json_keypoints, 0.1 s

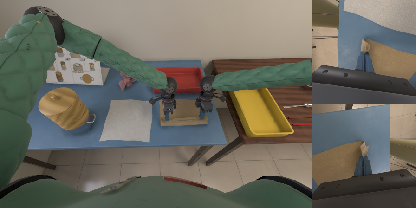R 528 -263 55, -35 -1 -94, -94 -4 35, 2. L 519 -64 58, -32 -1 -95, 95 4 -32, 2. Base. Head 0 55. Camera 137 -4 753, 57 0 -82, 0 -100 0
{"right": {"points": [570.2, -261.7, 167.8, 538.5, -262.1, 51.6, 518.0, -263.0, 59.2]}, "left": {"points": [557.5, -62.4, 171.5, 529.4, -63.5, 54.3, 508.8, -64.5, 61.3]}, "base": [0.0, 0.0, 0.000], "head": [0.002, 0.959]}

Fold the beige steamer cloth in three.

{"right": {"points": [586.0, -261.6, 159.1, 547.2, -262.8, 45.0, 527.0, -263.7, 54.0]}, "left": {"points": [572.3, -60.2, 166.6, 537.5, -62.3, 51.4, 518.3, -63.1, 59.0]}}
